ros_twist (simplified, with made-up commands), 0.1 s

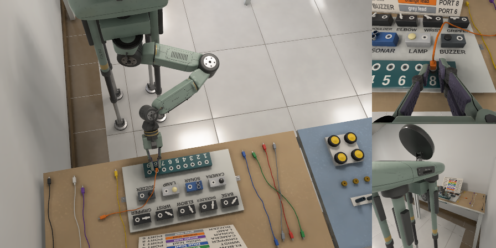R 707 10 66, 74 -5 -67, -5 -100 3, 20. Base. Camera 1141 -40 1533, -37 15 -92, 24 97 6

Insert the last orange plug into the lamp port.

twist: {linear: {x: -0.064, y: -0.004, z: 0.118}, angular: {x: -0.05, y: 0.37, z: 0.17}}
gripper: {position: 0.020}
cmd_vel: {linear: {x: 0.000, y: 0.000}, angular: {z: 0.00}}
